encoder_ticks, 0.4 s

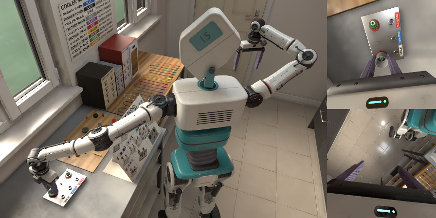R joints -4 124 34 108 -49 102 -146, 330 -344 417, 0 0 -100, 0 100 0, 128. L joints 94 122 -119 43 108 -71 61, -74 800 52, 0 0 -100, -61 -79 0, 41. Torso joints 395. Base. Camera -815 407 1156, 74 -16 -65, -19 -98 3
1999,3454,2432,3271,1494,3213,385,128,3116,3437,699,2539,3272,1237,2740,41,395,0,0,2048

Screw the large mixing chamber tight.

1999,3451,2430,3273,1493,3212,385,128,3127,3445,706,2545,3253,1233,2213,31,397,0,0,2048
